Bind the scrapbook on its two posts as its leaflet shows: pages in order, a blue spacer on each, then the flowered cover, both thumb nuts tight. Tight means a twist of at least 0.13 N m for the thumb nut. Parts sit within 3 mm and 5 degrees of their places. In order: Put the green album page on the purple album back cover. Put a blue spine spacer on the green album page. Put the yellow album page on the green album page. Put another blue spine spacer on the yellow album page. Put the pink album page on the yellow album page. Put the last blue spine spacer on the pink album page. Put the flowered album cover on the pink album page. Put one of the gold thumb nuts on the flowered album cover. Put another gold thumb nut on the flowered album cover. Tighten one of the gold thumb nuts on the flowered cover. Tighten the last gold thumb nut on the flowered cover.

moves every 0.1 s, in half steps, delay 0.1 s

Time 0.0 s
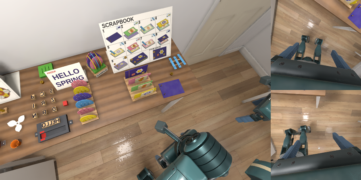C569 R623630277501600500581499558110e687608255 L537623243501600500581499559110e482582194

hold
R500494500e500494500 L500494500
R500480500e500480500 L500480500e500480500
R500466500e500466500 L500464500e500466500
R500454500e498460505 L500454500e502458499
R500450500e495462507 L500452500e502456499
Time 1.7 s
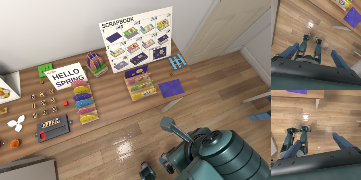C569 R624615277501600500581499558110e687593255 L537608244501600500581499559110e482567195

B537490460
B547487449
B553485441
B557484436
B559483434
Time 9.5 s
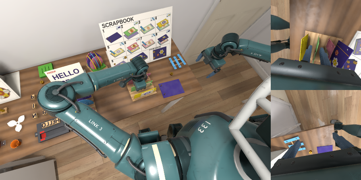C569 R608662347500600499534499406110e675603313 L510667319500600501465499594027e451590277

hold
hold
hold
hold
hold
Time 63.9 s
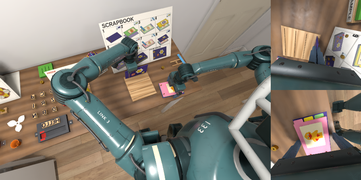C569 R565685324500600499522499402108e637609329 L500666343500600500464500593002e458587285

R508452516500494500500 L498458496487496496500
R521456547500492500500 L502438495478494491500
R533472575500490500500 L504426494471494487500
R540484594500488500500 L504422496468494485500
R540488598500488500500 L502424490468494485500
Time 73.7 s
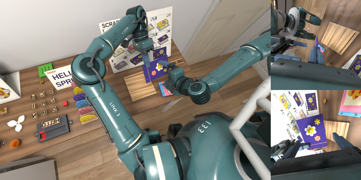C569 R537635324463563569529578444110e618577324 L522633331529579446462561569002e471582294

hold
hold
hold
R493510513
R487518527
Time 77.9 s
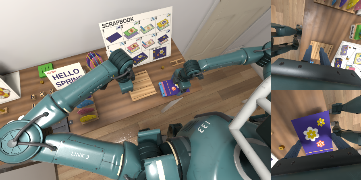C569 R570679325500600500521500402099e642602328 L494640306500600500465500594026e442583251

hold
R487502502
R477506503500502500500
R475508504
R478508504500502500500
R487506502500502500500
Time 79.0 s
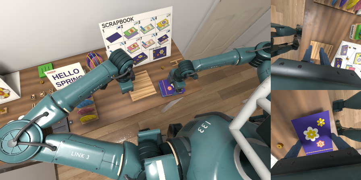C569 R564682326500600499519499402099e636604329 L494640306500600500465500594026e442583251

R502502495
R504502496
R504502498
R504502503
R499504507500494500500
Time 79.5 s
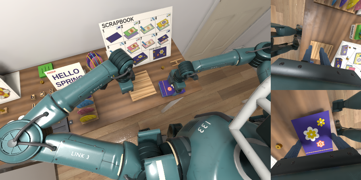C569 R565683325500600499519500402099e636604329 L494640306500600500465500594026e442583251

R495506507500492500500
R496506497500504500500
R499504489500516500500
R501502493500502500500
R500502500500486500500
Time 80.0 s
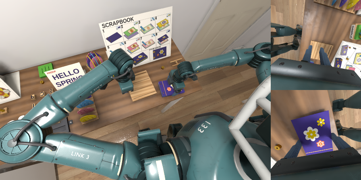C569 R564684325500600499516499401099e636605329 L494640306500600500465500594026e442583251

R502504499500498500500e498496501
R503506496500514500500
R503508501502508499500
R500510504501496497500
hold
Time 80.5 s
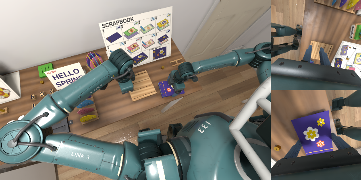C569 R564684325498600500517500401099e636605329 L494640305500600500465500594026e442583251

R502508504
hold
hold
R501502497499504498500
R502494495501508502500
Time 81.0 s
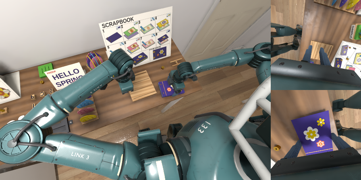C569 R565685325501600499518499402099e635605329 L494640306501600500465500594026e442583251

R499494503501496502500
R495498512500484500500
R496504506500496500500 L500500500
R502504499500514500500
R503504501500504500500
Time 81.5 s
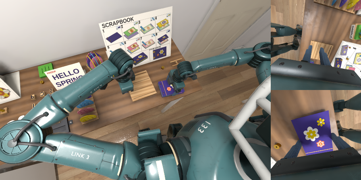C569 R564684326499600499521500402099e635605329 L494640306501600500465500594026e442583251

R500504504500486500500
R498504501500492500500
R501508497500504500500
R502508495500506500500
hold
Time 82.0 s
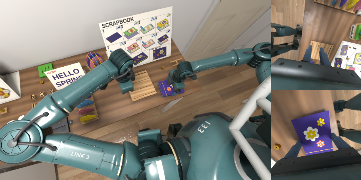C569 R564685326500600499521499402099e635605329 L494640306500600500465500594026e442583251

hold
hold
R501506497501502502514
R501506497501502502509
hold
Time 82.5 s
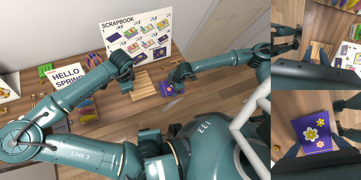C569 R565685326501600499519499402105e635606329 L494640306500600500465500594026e442583251

hold
R500486504498490501500
R499462512500472500500
R493454535500452500460
R484468566500430500460
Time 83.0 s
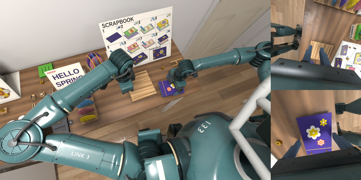C569 R564680328500600500534500406103e636604329 L494640306500600500465500594026e442583251

R478482589500416500460
R479488597500412500460
R479490596500422500460
R475490597500440500468
R477502583500462500500
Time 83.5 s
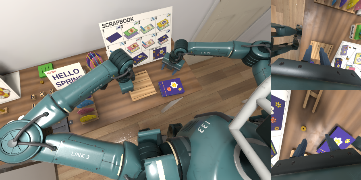C569 R559676353500600499588499452058e629604330 L494640306500600500465500594026e442583251

R486520556503482501500
R492524529
R498514510
hold
hold
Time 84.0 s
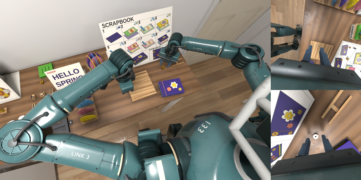C569 R556679363500600499593500463040e621608329 L494640306500600500465500594026e442583251

hold
R497518499500500500492
R495534498
R496540497
R499534498
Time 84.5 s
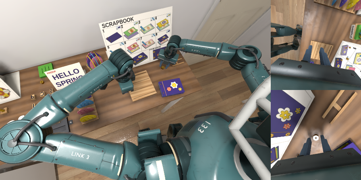C569 R556683363500600500593500463032e620610329 L494640306500600500465500594026e442583251

R499520498
hold
hold
R500500500500500500477
hold
hold
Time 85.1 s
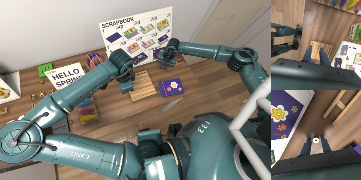C569 R556687363500600500593500463029e619612329 L494640306500600500465500594026e442583251

hold
hold
hold
R500478500500480500500
R497458495500458500500
R494456470500436500500
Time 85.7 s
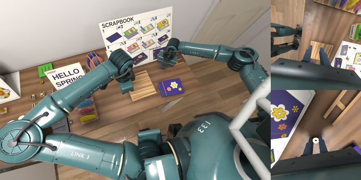C569 R556686363500600500595500469019e620611329 L494640306501600500465500594026e442583251

R491466437499418498500e517470503
R488476419500408500500e517472503
R487488411500406500500
R487496411499408498500
R485496411499410498500
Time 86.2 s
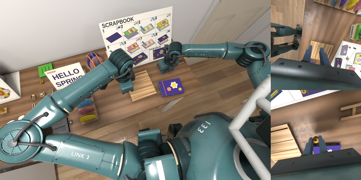C569 R553677346500600501590500544019e624605330 L494640306501600500465500594026e442583251

R482492411497408499500
R480492411497410499500
R483494421500428500500
R488500436500450500500
R494512461498474501500
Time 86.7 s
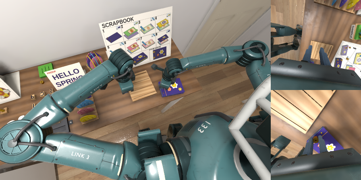C569 R548676323501600501530499595019e620603329 L494640306501600500465500594026e442583251

R496522479498492501500
R498516492
hold
hold
R513502498
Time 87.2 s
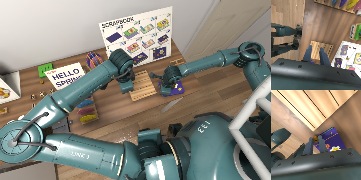C569 R547679317500600500518500598019e619605329 L494640306500600500465500594026e442583251

R521506496
R522506496
R521506496
R513506498
R504508500
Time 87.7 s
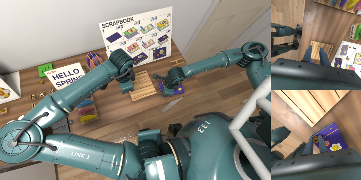C569 R552680316500600500518500598019e623605330 L494640306501600500465500594026e442583251

R501512502
R501516502
hold
R502516504
hold
hold
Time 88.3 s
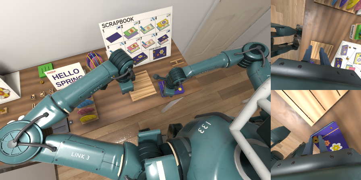C569 R552681316500600500518500598019e623606330 L494640305500600500465500594026e442583251

hold
R502506504
R500498504
hold
R500502500
R499508498
R498514496
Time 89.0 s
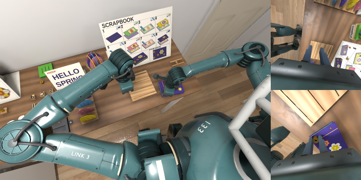C569 R552681317500600500518500598019e623606330 L494640306500600500465500594026e442583251

hold
hold
hold
R500506496
R499498494
hold
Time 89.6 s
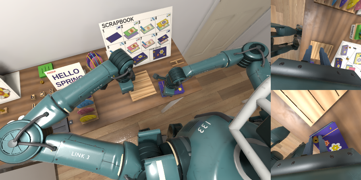C569 R552681317500600501518499598019e623605330 L494640306500600500465500594026e442583251

R499502498
R498510501
R497514499
R499510498
R499508498
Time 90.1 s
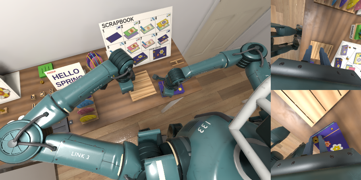C569 R552682316500600501519499598019e623606330 L494640306500600500465500594026e442583251

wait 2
R499508498500546500500
R499508498500594500500e500504500
R499508498500610500500e500504500
R498508496500612500500e500508500
R498508496500614500500e500512500
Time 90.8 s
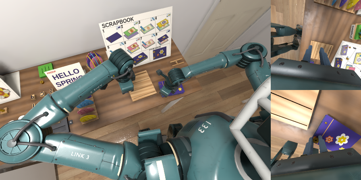C569 R552682316500600501567499574019e622606330 L494640306500600500465500594026e442583251

R498508496498614501500e497512499
R498508496498612501500
R496508497500612500500
R496508497498614501500
R496508497498614501500
